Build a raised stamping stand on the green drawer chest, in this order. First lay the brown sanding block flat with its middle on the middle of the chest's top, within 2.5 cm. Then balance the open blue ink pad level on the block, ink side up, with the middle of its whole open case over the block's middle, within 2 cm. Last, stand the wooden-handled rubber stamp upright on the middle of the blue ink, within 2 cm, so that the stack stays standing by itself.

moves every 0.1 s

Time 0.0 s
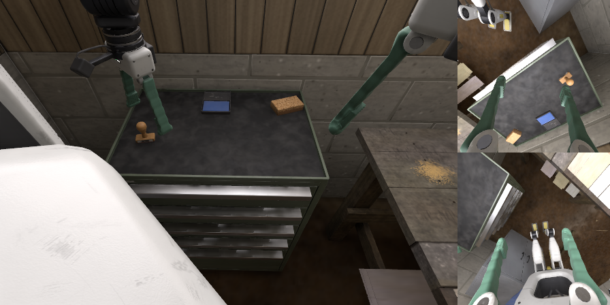C546 R545549295500600500569500428124e577465228 L452590363500600500431500572124e384499345

L500500500500500500471
L505502504500504499500e504494500
L514504511501510498500e512485501
L523507519502518497500e520479504
L532510525503526495500e523486509
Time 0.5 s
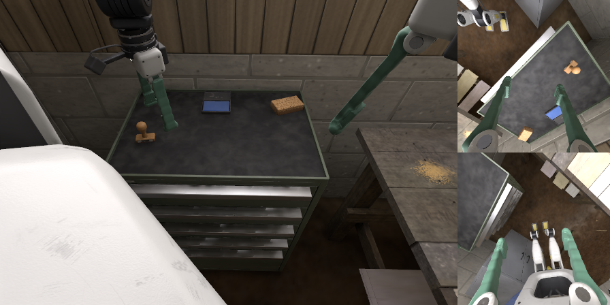C546 R545549295500600500569500428124e577465228 L459592369503600501447501585095e389493346

L537511529505532493500e521496512
L538511530506536492500
L537510530508538492500
L535510528509538493500
L533509526510537493500
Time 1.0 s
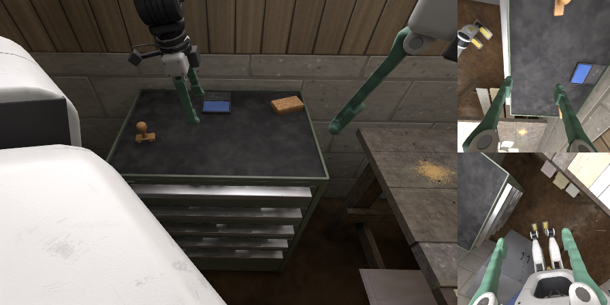C546 R545549295500600500569500428124e577465228 L479598384518598506512492599095e402492353

L533509526511537493500
L531509525513537494500
L530509525514537494500
L530508524515536495500
L530507524516536495500
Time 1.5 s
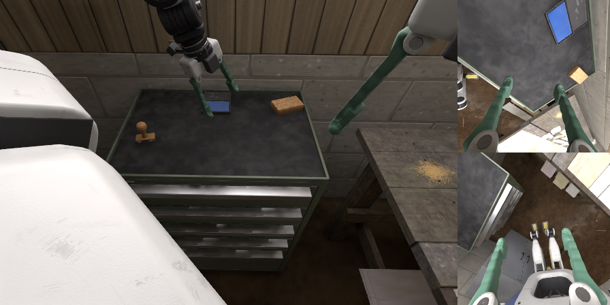C546 R545549295500600500569500428124e577465228 L496603398532594511570468564095e411494358

L531507524517535495500
L530508524518535496500
L529508524519534497500
L530508524520534497500
L531508524521533497500
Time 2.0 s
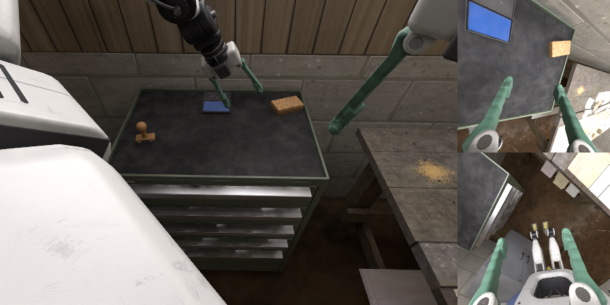C546 R545549295500600500569500428124e577465228 L512608411546587516589454496095e422497363

L531508524521532497500
L531508526523532497500
L532508527524532498500
L534510528525530498500
L536511529526529498500
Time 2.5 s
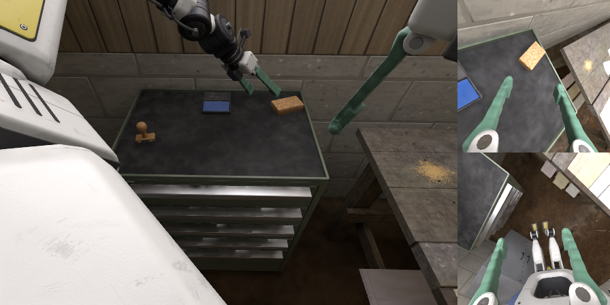C546 R545549295500600500569500428124e577465228 L530613425559578520565469431095e438504368

L538514530527529499500e533532510
L540518532527528499500e534538507
L535524529522521499500e532544507
L528528523514512499500e526546504
L517527515507505499500e518537501
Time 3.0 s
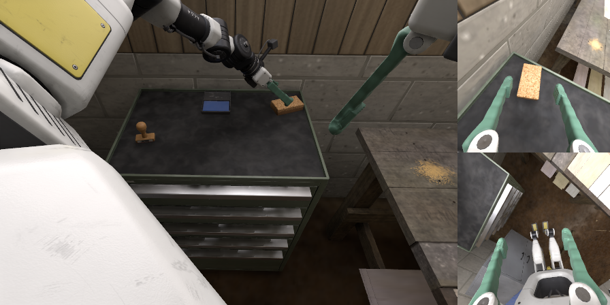C547 R545549295500600500569500428124e577465227 L548626439568570522532499405095e456525371

L506523507e511525500
L501515502
L499505501
hold
hold
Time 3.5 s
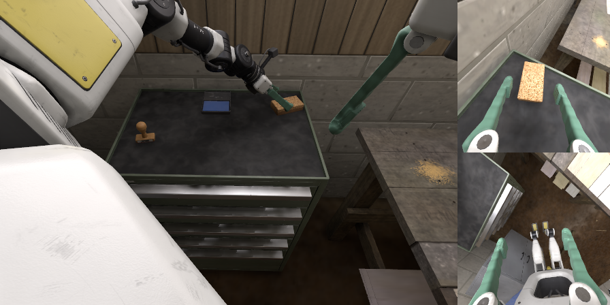C546 R545548295500600500569500428124e577465228 L549631440568569523532500405095e459532371

L500501501
L502508502
L504515503500500500489
L505517503
L506515502
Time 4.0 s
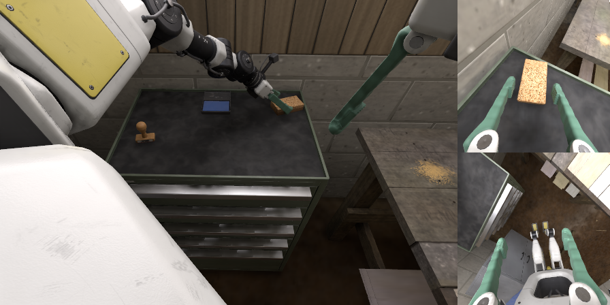C547 R545549295500600500569500428124e577465228 L550637441568570523532500405084e461537371

L504511502
L502507501
L502503500
hold
hold
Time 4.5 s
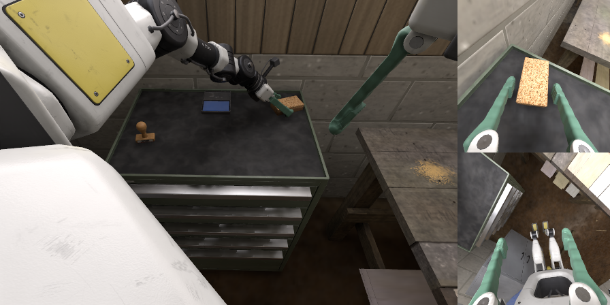C546 R545549295500600500569500428124e577465228 L552640441568569523532500405084e463542370

L500500500500500500468
hold
hold
hold
hold
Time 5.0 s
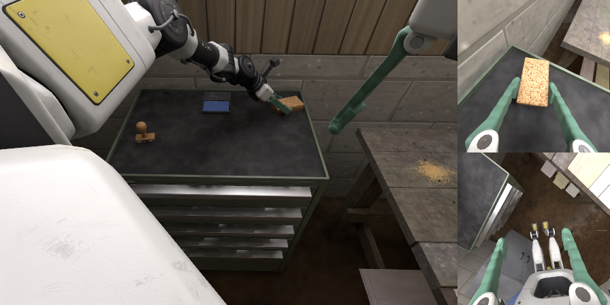C546 R545549295500600500569500428124e577465228 L552640441568569523532500405061e463542370

hold
L500499500
L500492500
L500484500
L500480500
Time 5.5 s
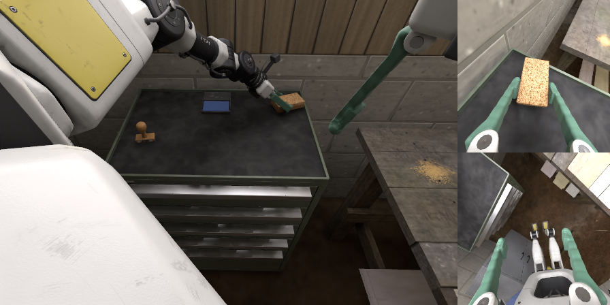C547 R545549295500600500569500428124e577465228 L552635441568569524532500405060e462538370

L499480500
L499488500
L500496500
hold
hold
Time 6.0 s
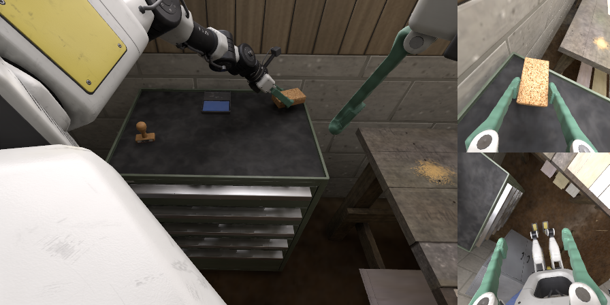C547 R545549295500600500569500428124e577465228 L551631441568569523532500405060e461533371

L491499496500496500500
L480499491500492500500
L472497487500488500500
L467498485500485500500
L467498485500483500500
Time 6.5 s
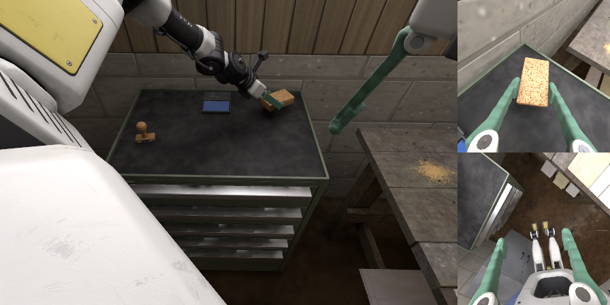C546 R545549295500600500569500428124e577465228 L538630436562569537551500414060e451523372

L469498485499482501500
L472498487499482501500
L472499488500483500500
L472499488500482500500
L473498488500482501500
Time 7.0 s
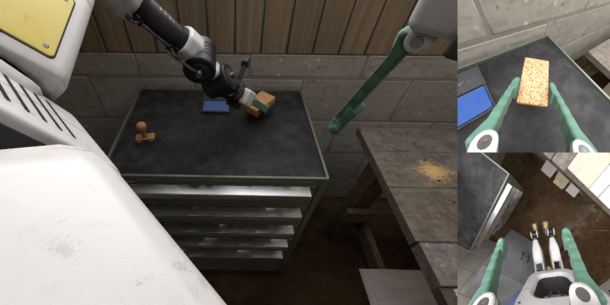C546 R545549295500600500569500428124e577465228 L523629428547569555577500436060e441515371

L473498488500482501500
L473499488500482500500
L473499488500482500500
L473499488499482501500
L471499487499481501500
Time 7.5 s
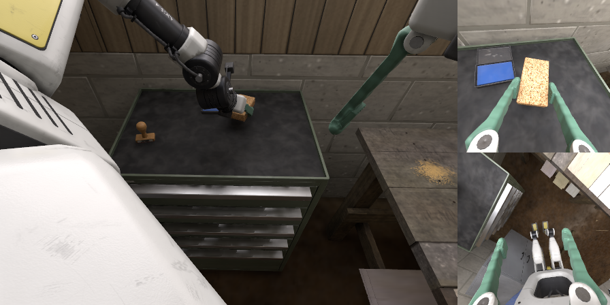C546 R545549295500600500569500428124e577465228 L507628421526570567593499464060e440512370

L470499486500481501500
L468501485500481501500
L467504485500482501500e513508502
L471511487501485501500e509519504
L476518490500488501500e509523505
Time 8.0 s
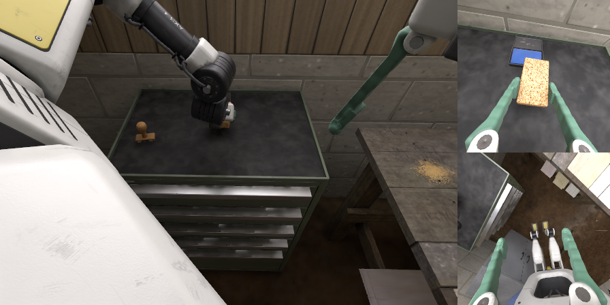C546 R545548295500600500569500428124e577464228 L491631413505569572600500494060e443515371

L485522494500493501500e510520504
L494521498500497500500
L500516499
L499513499
hold
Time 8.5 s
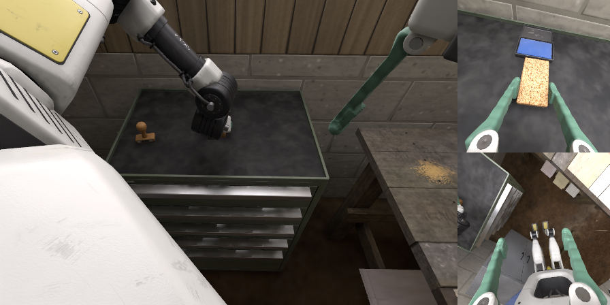C546 R545549295500600500569500428124e577465228 L488640412501569572600500498060e447523372

hold
L500501500
hold
L500501500500500500524
hold
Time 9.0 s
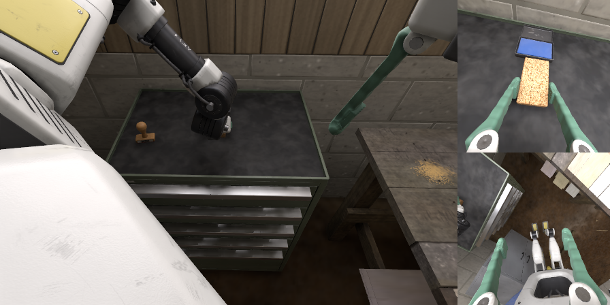C546 R545549295500600500569500428124e577465228 L488640412501569572600500498061e447523372

hold
hold
hold
hold
L501498500500500500539
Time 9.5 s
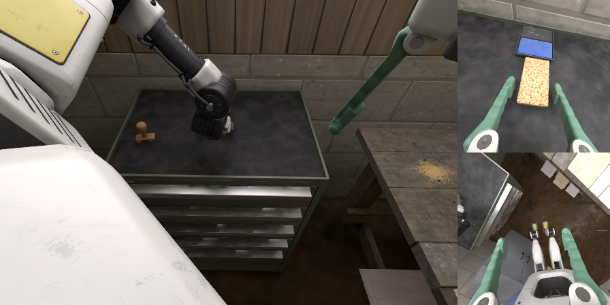C546 R545549295500600500569500428124e577465228 L488640412501569572600500498087e447524372

L500490500
L500481502
L499473510498500500500
L500470521497500500500
L499477533494500500500
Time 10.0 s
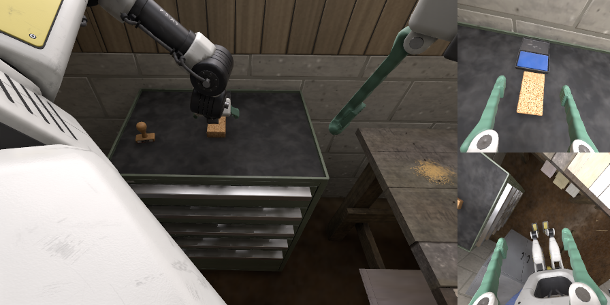C546 R545549295500600500569500428124e577465228 L488628418501572570600500498124e440516371

L498487543491500501500
L498496548490500500500
L499502547491500500500
L499508541492500500500
L500512534494501500500
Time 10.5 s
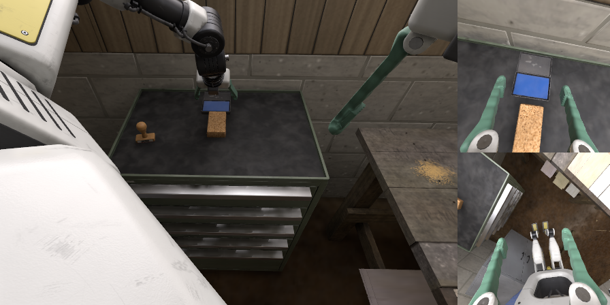C546 R545549295500600500569500428124e577465228 L487628442500583556600500499124e436515371

L500515520497501499500
L500516508499500499500
L500510501
hold
hold
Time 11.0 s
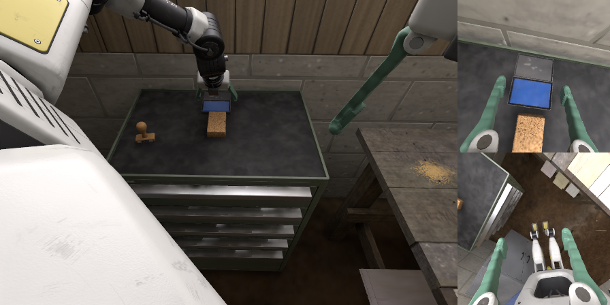C546 R545549295500600500569500428124e577465228 L487633446501584555600500498124e439519372

hold
L499507502
L500514504e504511503
L500516504e504512502
L500513503e504509501
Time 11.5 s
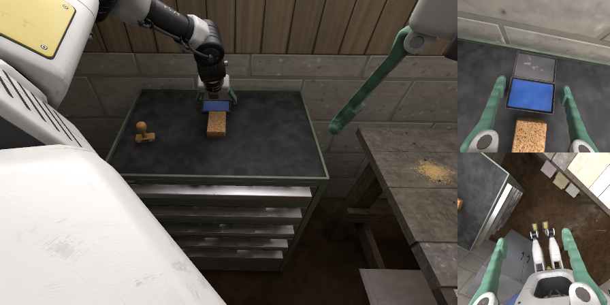C547 R545548295500600500569500428124e577465227 L487638447501584555600500498124e440523372

L500510502e502508501
L501506501500501500500e501504501
L500504500
L500500501500500500500
hold
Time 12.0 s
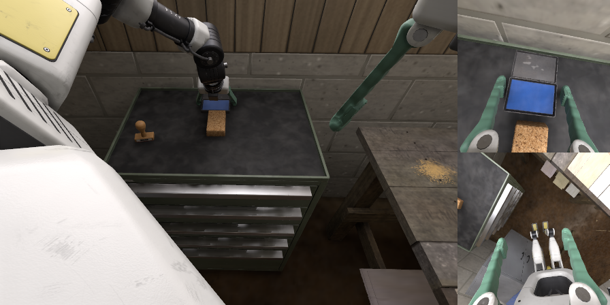C546 R545547295500600500569500428124e576464227 L487639447501584555600500498124e441524372

L500500500500500500476
L500500500
hold
hold
hold
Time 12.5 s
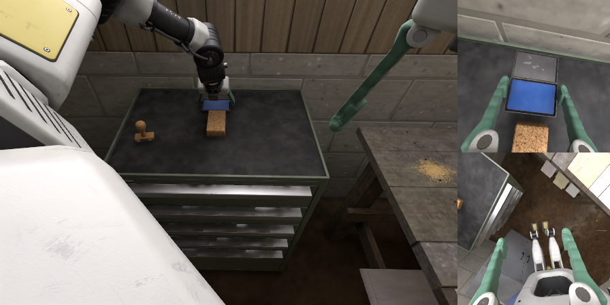C546 R545547295500600500569500428124e576464227 L487639447501584555600500498110e441524372

hold
L500497499
L500491499
L500483500
L500477501
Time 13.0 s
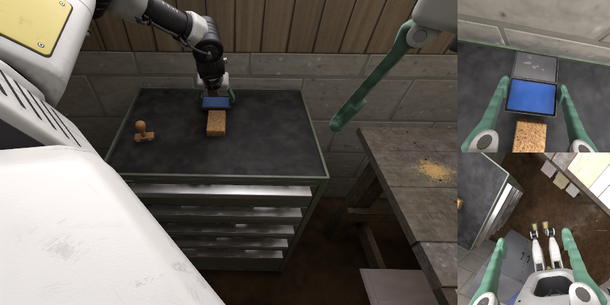C547 R545547295500600500569500428124e576464227 L487634447502584555600500497109e440521372

L500476500
L500480499
L500487500
hold
hold
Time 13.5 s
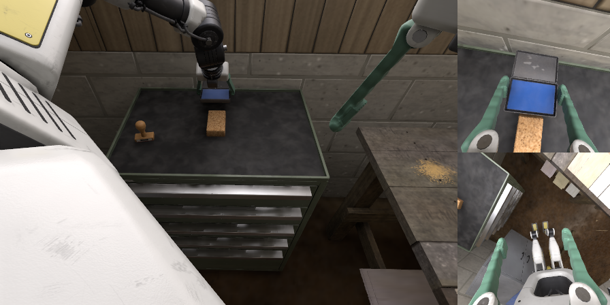C546 R545547295500600500569500428124e576464227 L487627447501584554600500498109e437516371

hold
hold
L501498489
L501497477
L501496465500499500500
L501496456
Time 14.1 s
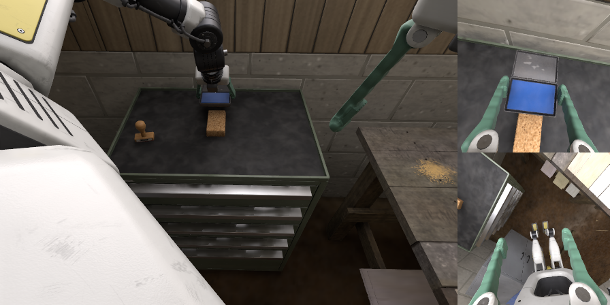C547 R545547295500600500569500428124e576464227 L487626438501584555600500498109e434514370

L501495453
L501496454
L501501459
L501506466
L501513477
